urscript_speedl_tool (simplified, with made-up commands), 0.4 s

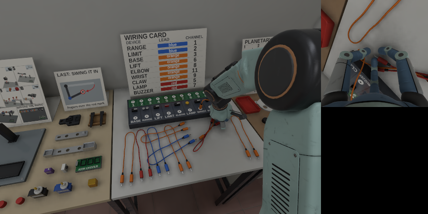R 297 580 467, 38 91 16, -85 41 -33, 22, tips 0 -19 146, 17 9 147, -17 9 147. Base. Camera 598, 0 72 70, 100 0 0

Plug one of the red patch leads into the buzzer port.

speedl(in_tool([-0.010, -0.002, -0.003, 0.00, -0.08, -0.18]), a=5)
rq_move(205)
set_thumb([0.000, 0.000, 0.000])
set_index([0.000, 0.003, 0.001])
set_middle([0.000, 0.000, 0.000])
set_base([0.000, 0.000, 0.000])
